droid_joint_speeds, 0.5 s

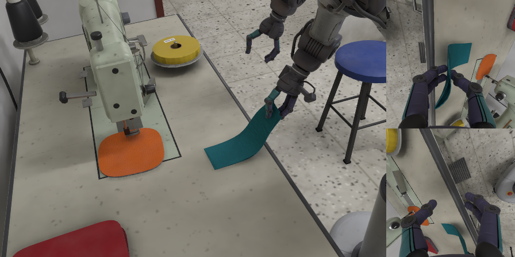R joints 117 18 66 91 -83 -58 -131, 417 -22 112, 39 16 -91, -84 -35 -42, 39, tips 0 -25 96, 8 25 97, -8 25 97. L joints 146 11 32 129 -87 -55 -41, 316 162 87, 39 39 -83, 58 59 55, 1, tips 0 3 96, 8 -10 96, -8 -10 96. Torso joints 213. Camera 109 777 594, 42 -64 -64, -87 -48 -10

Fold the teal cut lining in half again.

[0.00, 0.00, 0.00, 0.00, 0.01, -0.01, -0.01, 0.52, 0.000, 0.000, 0.000, 0.000, 0.000, 0.000, 0.000, 0.000, 0.000, 0.36, 0.38, 0.37, -0.30, 0.94, -0.47, -0.89, 0.99, 0.000, 0.000, 0.000, 0.000, 0.000, 0.000, 0.000, 0.000, 0.000, -0.003]
